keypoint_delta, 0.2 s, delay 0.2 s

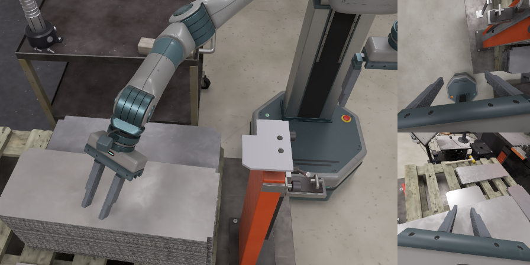R -235 792 388, -39 77 -50, -83 -7 55, 40. L 398 648 580, 0 100 0, -100 0 6, 128. Camera 1195, 0 80 60, 100 0 0

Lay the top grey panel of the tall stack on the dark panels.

R499527477481483486486484494 L500500501500500499500500499
